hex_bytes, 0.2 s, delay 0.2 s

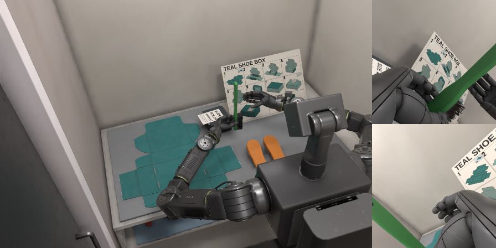R 188 932 1160, -96 0 -27, -27 0 96, 70, tips 13 -2 105, 17 81 105, 3 80 105, -11 81 102, -23 82 89. L 124 1019 1134, 97 1 26, 26 0 -97, 21, tips 12 -26 105, 18 -59 105, 3 -59 104, -11 -58 102, -23 -57 92. Base. Camera 1203, -6 67 74, 100 9 0

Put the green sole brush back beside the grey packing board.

7E18028CF81C81D8376638008008008008008008008008008008008008007F47FC800800800800800800ED2800800800800800800800800800800800800800800800800800800
